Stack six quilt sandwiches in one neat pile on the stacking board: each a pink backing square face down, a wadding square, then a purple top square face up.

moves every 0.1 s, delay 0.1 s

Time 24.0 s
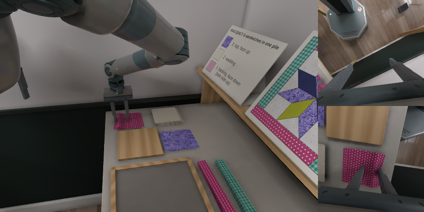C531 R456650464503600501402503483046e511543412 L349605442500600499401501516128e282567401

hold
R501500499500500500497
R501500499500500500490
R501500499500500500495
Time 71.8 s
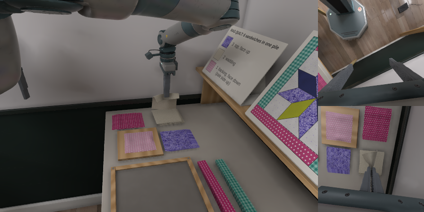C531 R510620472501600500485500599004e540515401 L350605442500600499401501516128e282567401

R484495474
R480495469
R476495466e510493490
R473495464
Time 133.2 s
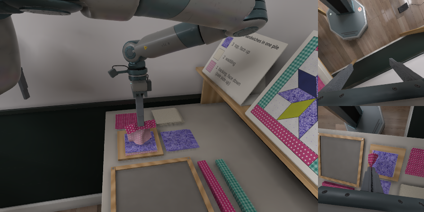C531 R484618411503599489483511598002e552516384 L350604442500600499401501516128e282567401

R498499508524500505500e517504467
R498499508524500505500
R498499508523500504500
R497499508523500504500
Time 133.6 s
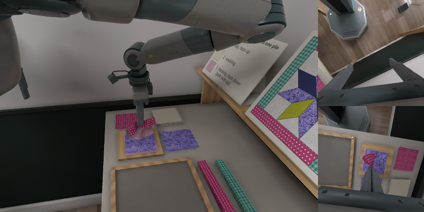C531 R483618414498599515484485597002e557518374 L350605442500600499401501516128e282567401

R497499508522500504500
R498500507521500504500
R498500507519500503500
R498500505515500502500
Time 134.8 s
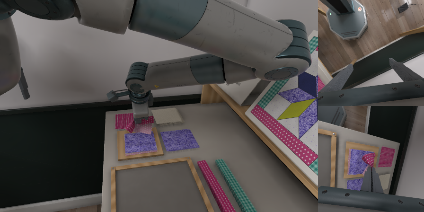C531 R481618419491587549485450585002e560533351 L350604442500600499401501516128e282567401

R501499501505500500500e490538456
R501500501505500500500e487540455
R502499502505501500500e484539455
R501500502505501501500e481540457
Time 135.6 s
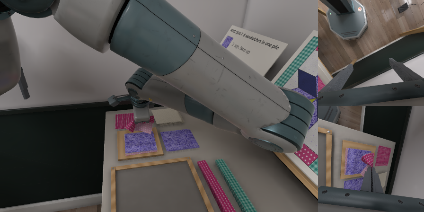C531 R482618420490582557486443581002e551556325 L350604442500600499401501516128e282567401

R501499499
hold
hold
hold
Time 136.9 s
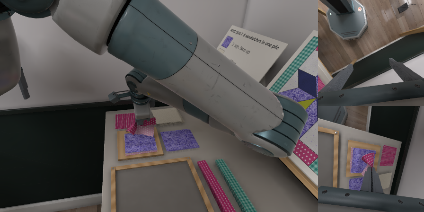C531 R483619416493590543485456589002e550557330 L350605442500600499401500516128e282567401

R502501481478500496500
R502501481478500496500
R502501482478500496500
R502502483479500497500
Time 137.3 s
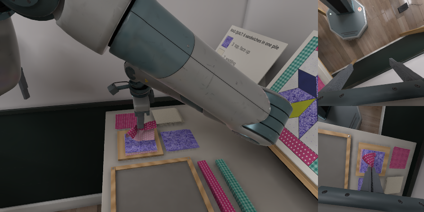C531 R484620410497598521484479596002e549558339 L350605442500600499401500516128e282567401

R502501485481500497500
R502501487484500497500
R502500491489500498500
hold
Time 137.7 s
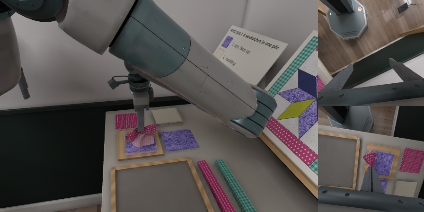C531 R484621406500600503483497599002e546560347 L350605442500600499401501516128e282567401

hold
hold
hold
hold
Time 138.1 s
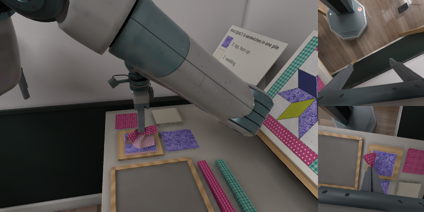C531 R485620406501600501483499599002e546560348 L350604442500600499401501516128e282567401

hold
hold
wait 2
Re505491506
Re510481512
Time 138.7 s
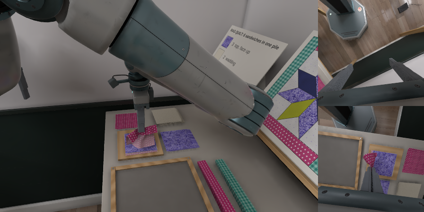C531 R485621406501600501483499599002e546560348 L350605442500600499401501516128e282567401

Re515473516
Re515470518
Re515470518
Re513470518
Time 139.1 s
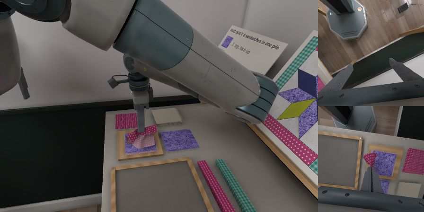C531 R485621406501600501483499599002e551551353 L350605442500600499401501516128e282567401

Re512471518
Re510471518
Re509472518
Re507473519
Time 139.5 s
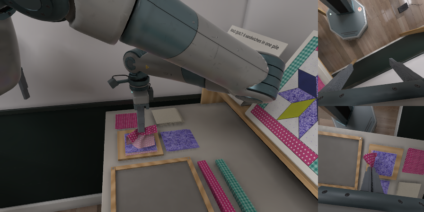C531 R485621406501600501483499599002e554542358 L350604442500600499401500516128e282567401

Re506473519
Re505473519
Re504473519
Re503474519
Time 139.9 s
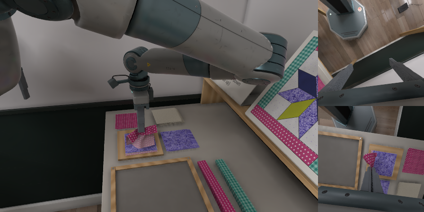C531 R485621406501600501483499599002e556534364 L350604442500600499401500516128e282567401

Re502474520
Re501475519
hold
hold
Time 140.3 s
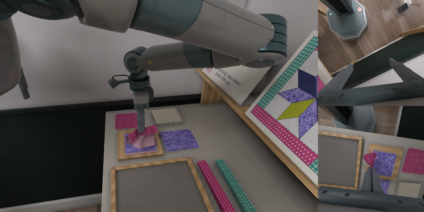C531 R485621406501600501483499599002e557526369 L350605442500600499401500516128e282567401

hold
hold
hold
R501500488505500501500
R503501477511499501500
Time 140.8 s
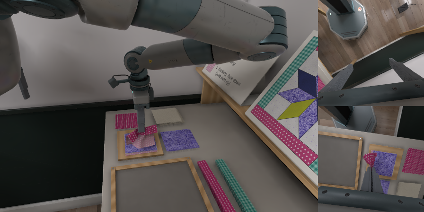C531 R485621406501600501483499599002e557526369 L350604442500600499401501516128e282567401

R504501467516499502500
R504501466518499503500
R502504473517500503500
R501508483514500503500
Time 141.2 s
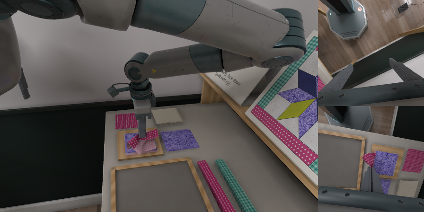C531 R486621397498599517483483597002e562526353 L350604442500600499401501516128e282567401

R499515491511500502500
R499521497508500502500e499508490
R498526504
R497528511
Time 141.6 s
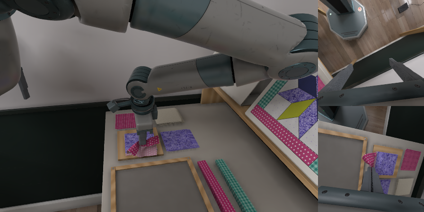C531 R486626394496596528483472594002e562528348 L350605442500600499401501516128e282567401

R496528519499500500500
R495527525496500499500
R494524529494500499500
R494521530492500498500
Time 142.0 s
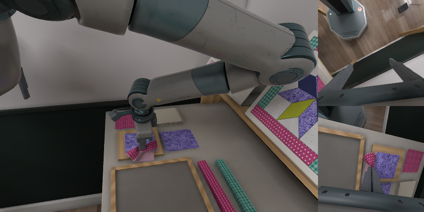C531 R485636400496596527483473595002e559534356 L350604442500600499401500516128e282567401

R494517531489500498500
R494514530485500497500
R494509531482500497500
R494506530480500496500
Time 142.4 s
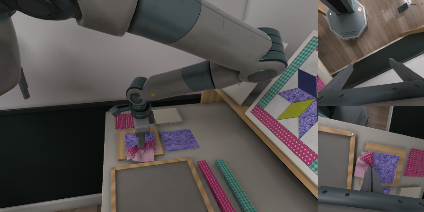C531 R483641410498599515483485597002e553536370 L350604442500600499401500516128e282567401

R493503530479500496500e469497560
R494502528478500496500
R495501526479500496500
R495500523481500497500
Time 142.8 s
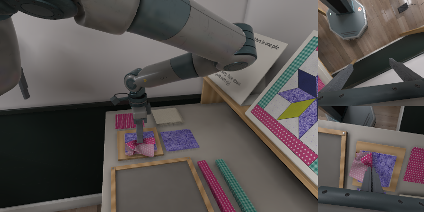C531 R482643419503600492483509598002e543536388 L350605442500600499401500516128e282567401

R496499516486500498500
hold
hold
hold
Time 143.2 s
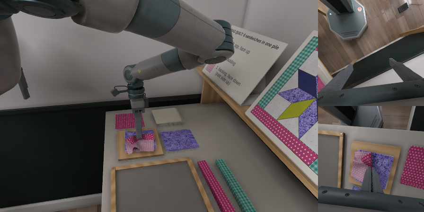C531 R480643424505597477483524596002e537536395 L349605442500600499401501516128e282567401

hold
hold
hold
R500499498500500500515
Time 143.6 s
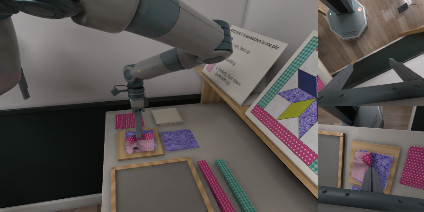C531 R480643424505597477483524596002e537536395 L349605442500600499401501516128e282567401

R501499496500500500514
R501498493
R502498491500500500516
R502497489
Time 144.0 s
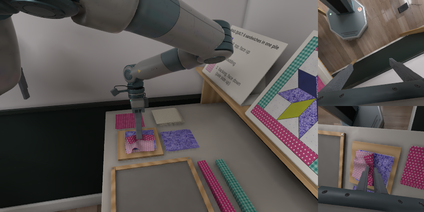C531 R481643423505597477483524596022e537536394 L349605442500600499401501516128e282567401

R502497488500500500524
R502496488
R501496489501500500512
R501497494503500500500
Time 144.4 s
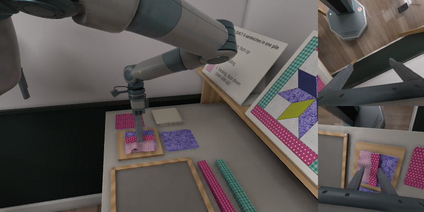C531 R481642420505597477483524596058e539535392 L350605442500600499401501516128e282567401

R499498499506500501514
R498499505509500501500
R498499509511500502514
R498499511512500502500
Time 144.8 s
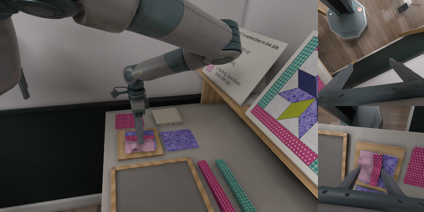C531 R481642421504599485483516597086e542535390 L350605442500600499401501516128e282567401

R498498512513500502509
R497498511512500502500
R498498509510500502500
R499498506507500502500
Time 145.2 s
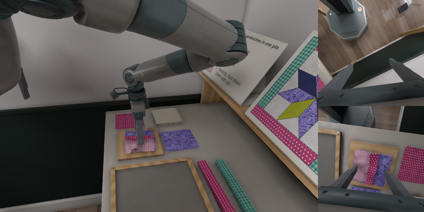C531 R480642424502600497483503598095e544535386 L350605442500600499401501516128e282567401

R499499503
hold
hold
hold
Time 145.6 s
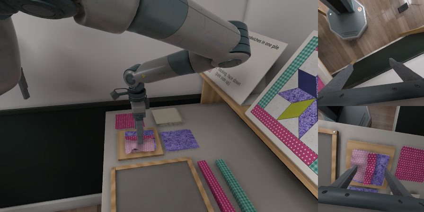C531 R480642425501600500482500598095e545535385 L350605442500600499401501516128e282567401

R508499500
R516499501
R523502504501501500500
R524504507
R518506510
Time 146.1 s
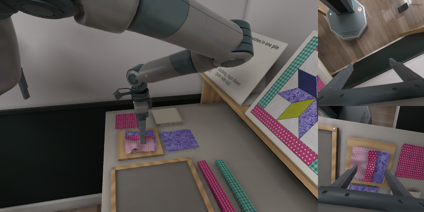C531 R485642426501600501483499599095e547534383 L350605442500600499401501516128e282567401

R511505512e497498507
R503504514500500499500
R499502516
R497500515
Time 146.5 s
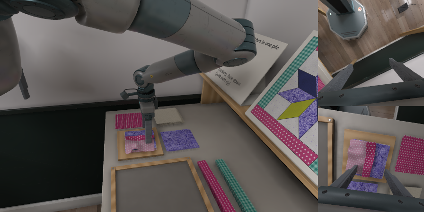C531 R488644430501600501483499599095e546534385 L350605442500600499401500516128e282568401

R498499512
R498495509
R498492508
R498490508
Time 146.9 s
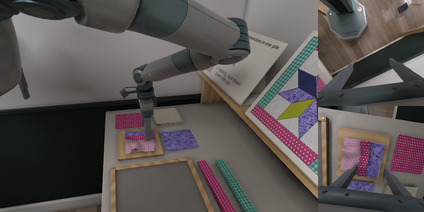C531 R488644434501600501483499599095e544533387 L350605442500600499401501516128e282568401

R498489510
R498490512
R497491515
R497494517
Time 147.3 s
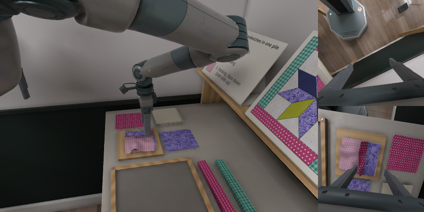C531 R487641438501600501483499599095e544532389 L350605442500600499401501516128e282568401

R497495520
R497496522
R496496521
R497497516
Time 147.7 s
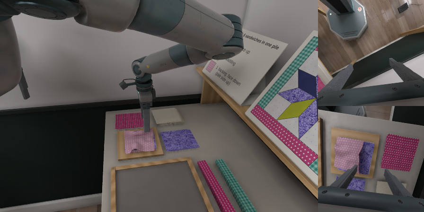C531 R486639444501600501483499599095e541532393 L350605442500600499401501516128e282568401

hold
hold
hold
hold
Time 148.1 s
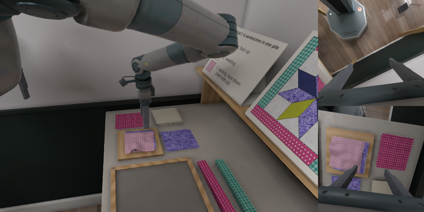C531 R485639447501600501483499599095e540532394 L350605442500600499401501516128e282568401

R493500485499501500468
R487502472498502501460
R483505462498503501460
R483509464498503500480
R487514473498503500500
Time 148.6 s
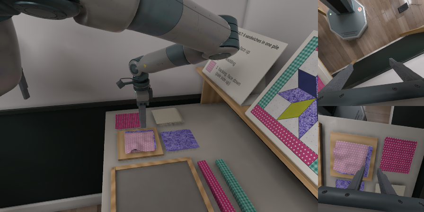C531 R482640440501600499485501599035e541534392 L349605442500600499401501516128e282568401

R492517483
R496514492
hold
hold
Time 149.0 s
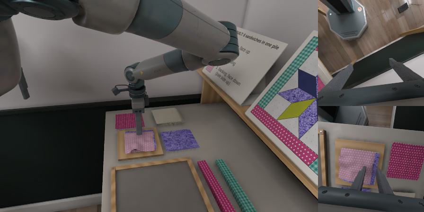C531 R479645435501600498487502599035e540537391 L349605442500600499401501516128e282568401

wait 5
R500500500
hold
hold
R500500499
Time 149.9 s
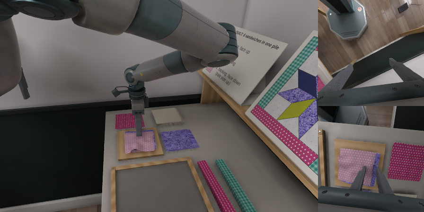C531 R479645435501600498487502599035e539537391 L350605442500600499401501516128e282568401

R500501499
hold
R500501499
R500501499
R501501499
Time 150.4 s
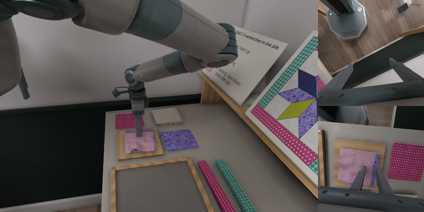C531 R479646435501600498487502599035e539538391 L350605442500600499401501516128e282568401

hold
hold
R500500499
R500501499
hold
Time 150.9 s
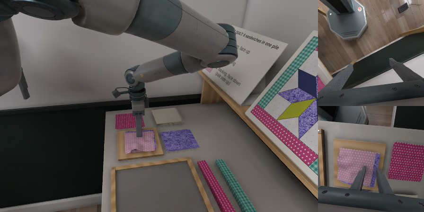C531 R479646435501600498487502599035e539538391 L349605442500600499401501516128e282568401

R499501499
R500499499
hold
hold
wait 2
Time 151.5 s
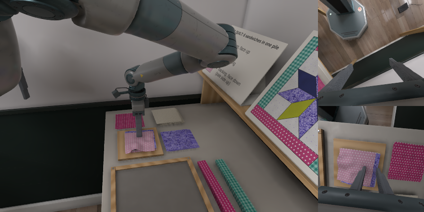C531 R479646435501600498487502599035e539538391 L349605442500600499401501516128e282568401

hold
R499499501500500500497
R499500502500500500490
R499499504
R499499504
hold
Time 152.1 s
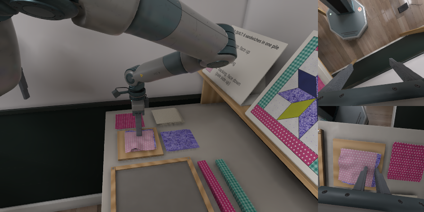C531 R479646435501600497487503599025e539538392 L350605442500600499401501516128e282568401

hold
hold
R500500499501500500496
hold
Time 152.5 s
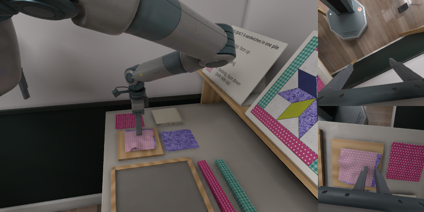C531 R479646436501600498487502599025e538538392 L350605442500600499401501516128e282568401

hold
R500499499500500500500
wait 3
R500497499500500500504
R500493499
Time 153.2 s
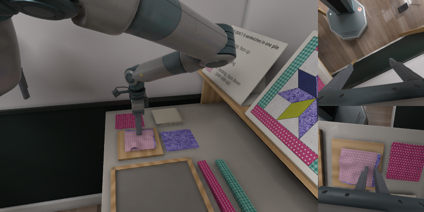C531 R479646436501600498487502599021e539538392 L349605442500600499401501516128e282568401

R500488499
R500483499500500500496
R500486499500500500497
hold
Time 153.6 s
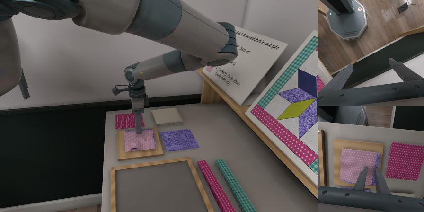C531 R479643436501600498487502599021e540536392 L350605442500600499401501516128e282568401

R500496499
hold
hold
hold
